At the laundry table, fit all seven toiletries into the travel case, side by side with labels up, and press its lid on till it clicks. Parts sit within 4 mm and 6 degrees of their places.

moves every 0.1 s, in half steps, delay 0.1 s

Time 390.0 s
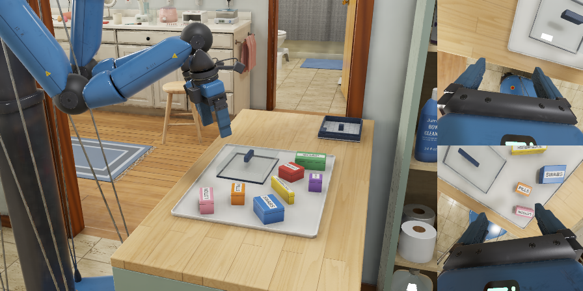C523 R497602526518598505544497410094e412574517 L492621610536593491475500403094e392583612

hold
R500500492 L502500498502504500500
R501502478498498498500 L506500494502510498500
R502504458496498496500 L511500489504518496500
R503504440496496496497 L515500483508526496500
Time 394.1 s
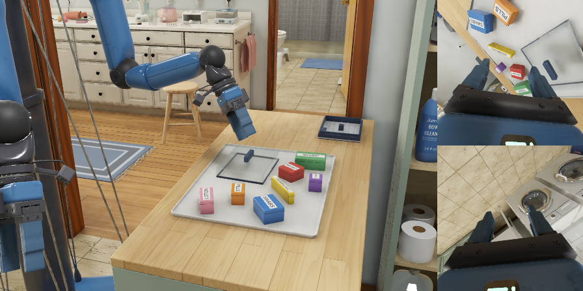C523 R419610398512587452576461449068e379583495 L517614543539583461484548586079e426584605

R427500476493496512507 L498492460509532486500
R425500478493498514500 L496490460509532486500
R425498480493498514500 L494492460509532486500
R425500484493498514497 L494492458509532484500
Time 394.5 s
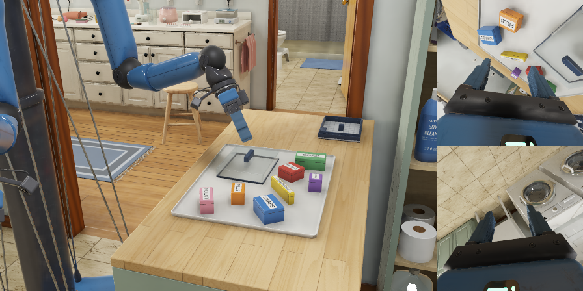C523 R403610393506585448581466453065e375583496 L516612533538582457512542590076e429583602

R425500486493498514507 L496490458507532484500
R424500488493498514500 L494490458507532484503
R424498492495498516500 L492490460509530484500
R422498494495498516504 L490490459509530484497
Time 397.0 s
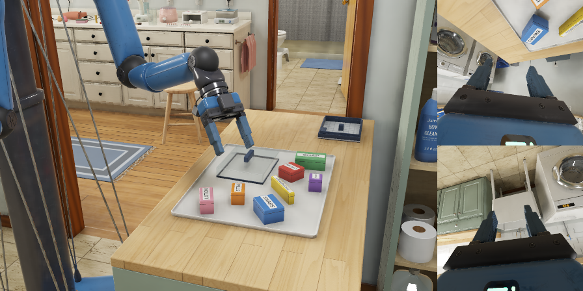C523 R342610394475577441592500461055e368585505 L508605499531577444587500549070e436579588

R500498502 B504515508
B506523512
B509530516
B511537520
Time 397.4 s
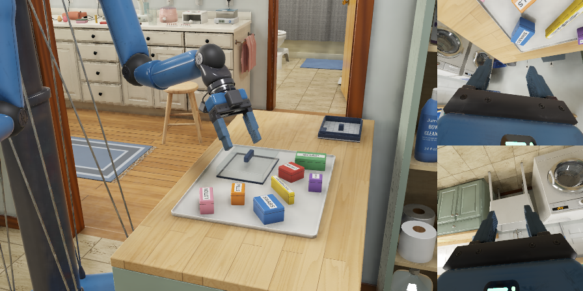C523 R352610399477577440593500463055e373585510 L514604509533577445586500551070e439579595

B512543523
B513548525
B514553528
B515558531
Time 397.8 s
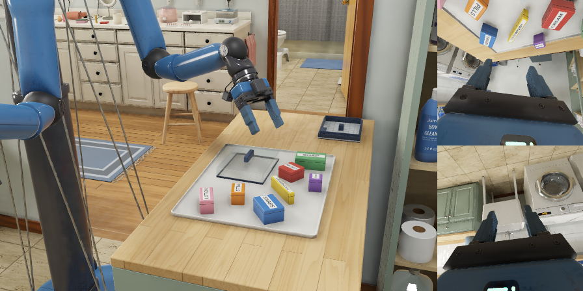C523 R378610414481577439596500470055e390585525 L532605536537577447582500557070e450579615

B516562533
B517564534
B518566535
B518567535
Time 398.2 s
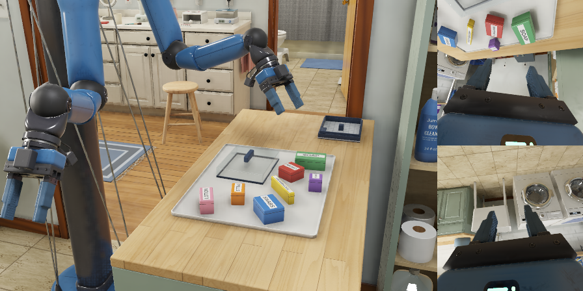C523 R412610438487577437598500480055e411585549 L552605576542577451576500565070e462579644

B517567536
B517566536
B517564534
B516562532
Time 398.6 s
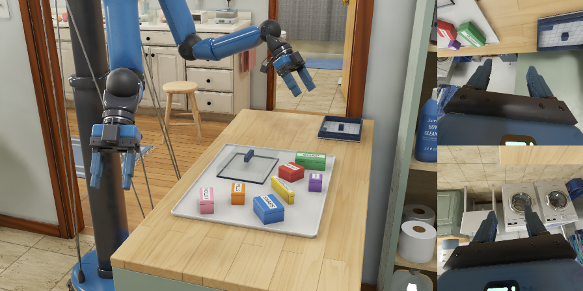C523 R445610468494577436600500491055e432585578 L570605620547577456568500573070e473579678

B516559531
B515555529
B514550527
B512544524
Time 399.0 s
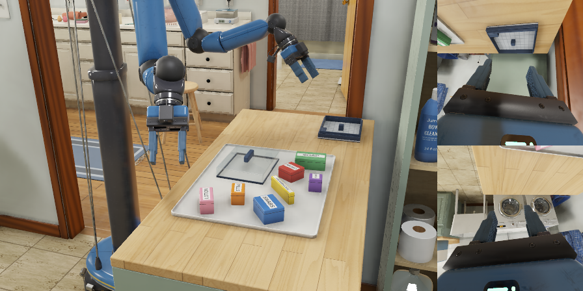C523 R471609497500576435600500501055e448585606 L581605660551577461561500579070e479579709

B510538521
B509531517
B507524513
B505517509
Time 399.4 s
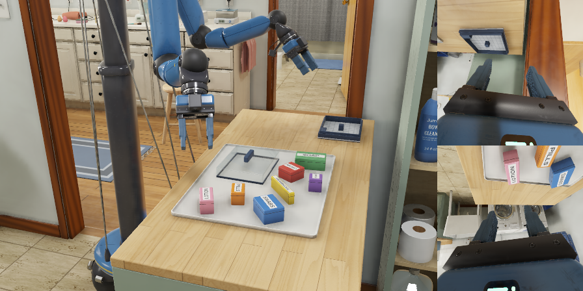C523 R485609516504576436600500507055e457585625 L585605685553576464556500583070e481579730

B503510505
hold
hold
hold
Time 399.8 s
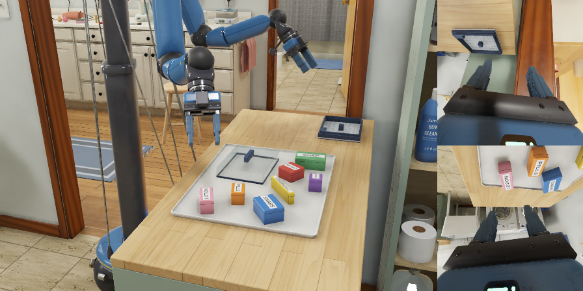C523 R489609520505576436600500508055e459585630 L586605690554577465555500584070e481579736

hold
hold
hold
hold
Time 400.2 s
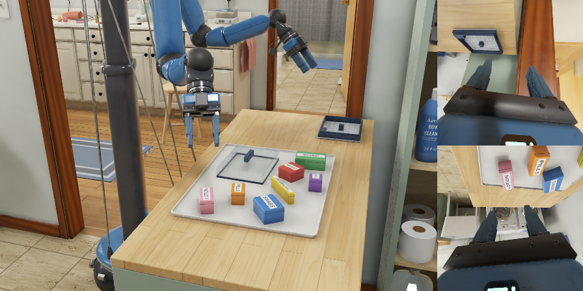C523 R488610519505577436600500508055e459585630 L586605690554577465555500584070e481579735

hold
R499500497e501510498 L499498497e503508499
Re503518495 Le504516498
R500498500e501522494 L500498500e505520499
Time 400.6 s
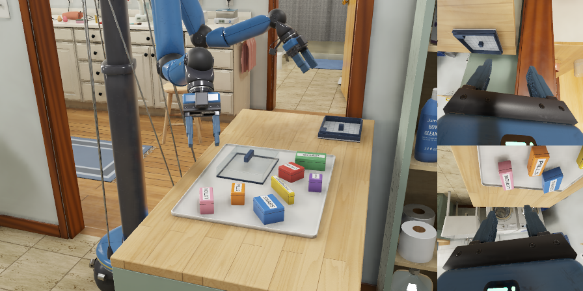C523 R488610519505577436600500508055e460585630 L586605690554577465555500584070e481579735

Re502524492 Le506522497
Re503528490 Le508526498
R500496500e504530489 Le509528496
Re505534487 Le512530495
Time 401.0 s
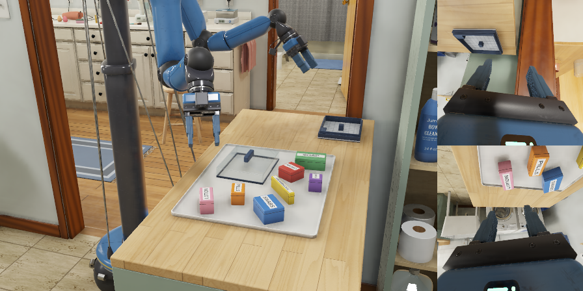C523 R488609520505577436600500508055e460591628 L586604690554577465555500584070e483585735

Re505536484 Le514532496
Re505538484 Le515534495
Re506538482 L500498500e515534495
Re507538481 Le515532495
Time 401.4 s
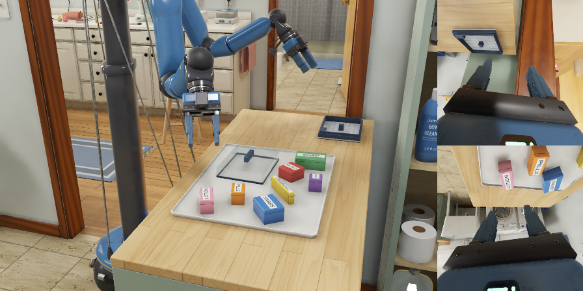C523 R488609519505576436600500508055e461599625 L586604690554577465555500584070e485592734

Re507536481 Le517532494
Re508536479 Le517532494
Re508536479 Le517532494
R500500500e509536477 Le517530494
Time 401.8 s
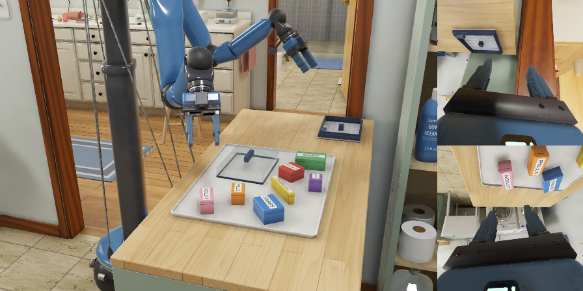C523 R488609519505577436600500508055e463607621 L586604690554577465555500584070e489599733

Re509534477 Le517530494
R500500500e508530479 L500500500e517526494
Re507524481 Le514520496
Re505518484 Le511516497
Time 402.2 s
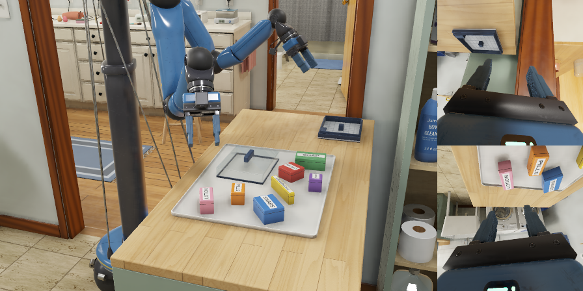C523 R489609519505576436600500508055e464614616 L586604690554577465555500584070e493605732

R498500499e504514489 Le509512496
Re502512492
L500502500
hold
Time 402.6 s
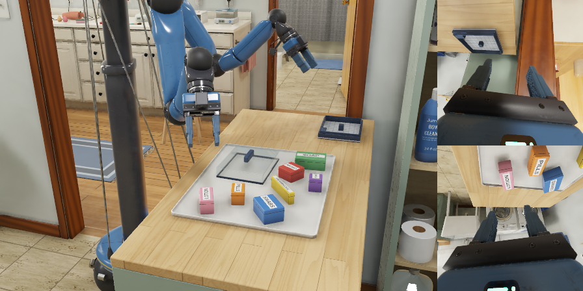C523 R488609519505577436600500508055e465618613 L586604690554577465555500584070e495608731

hold
hold
R500516496
R503530488500502500500
R502546480
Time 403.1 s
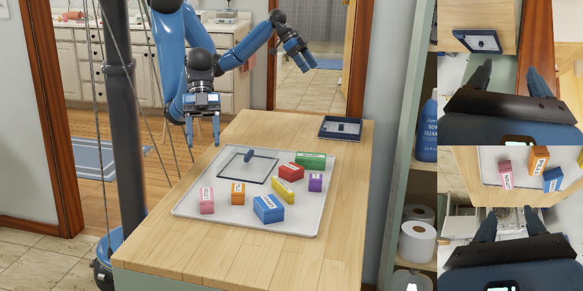C523 R488611519505577436600500508055e465618614 L586605690554577465555500584070e495609731

R501558475500502500500
R502562473500504500500
R502558473
R502546480498502499500
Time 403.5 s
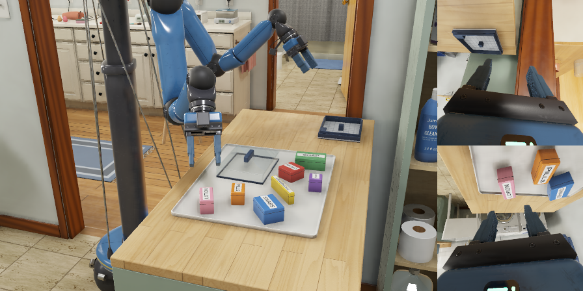C523 R489623514503577436600500506055e464619616 L586605690554577465555500584070e495609731

R501530487
R501514494
hold
R499500502
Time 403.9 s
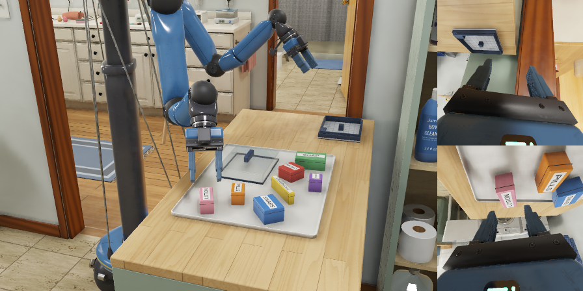C523 R489630510503576435600500505055e464619617 L586605690554577465555500584070e495609731

hold
R498502499
R499512495
R499524490500502500500
R501530487
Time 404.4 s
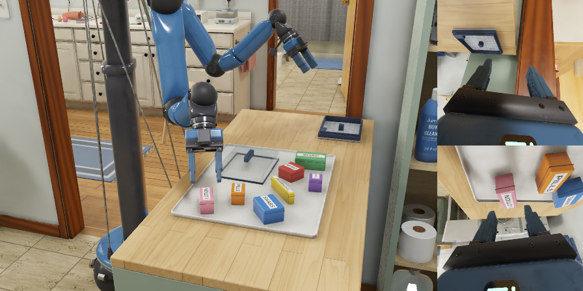C523 R489631510503576435600500505055e464619617 L586605690554577465555500584070e495609731

R501532487
R500528488
R500522493
R500512496
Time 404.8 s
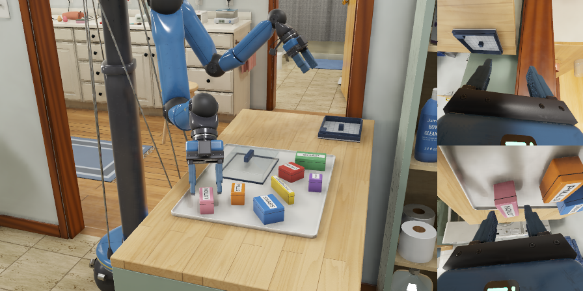C523 R489638507503576435600500504055e464619617 L586605690554577465555500584070e495609731

hold
hold
R499500502500500500462
hold
hold
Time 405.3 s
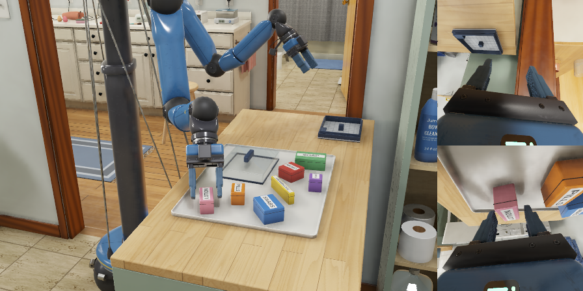C523 R489640506503576435600500504055e464619617 L586605690554577465555500584070e495609731

hold
hold
hold
R500496500
R501478498500498500500
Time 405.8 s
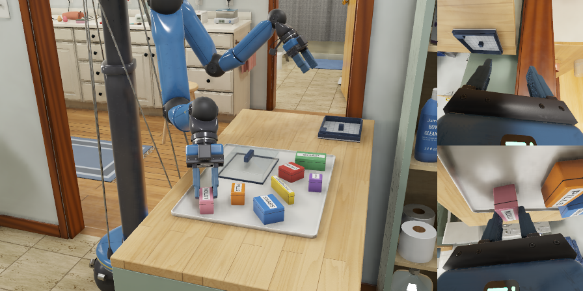C523 R489640506503576435600500504034e464619617 L586605690554577465555500584070e495609731

R503454502500494500500
R512436514500490500500
R527430530500486500500
R548450552500484500500
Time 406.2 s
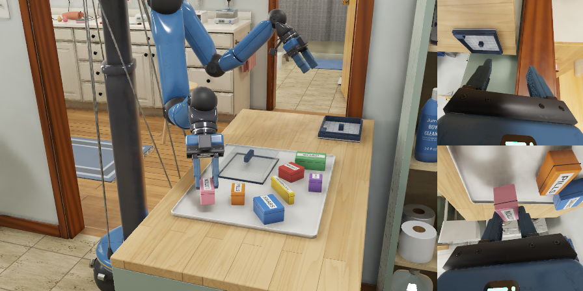C523 R491631508505576436600500508034e464619615 L586605690554577465555500584070e495609731

R565478571500482500500
R573494580500480500500
R574498583500480500500
R573500585500478500500
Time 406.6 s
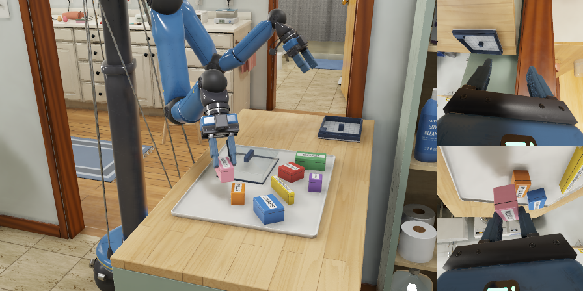C523 R504624522514576437598500522034e465620621 L586605690554577465555500584070e495609731

R574502583500476500500
R574502583501476498500
R576500584501476498500
R576500584500476500500
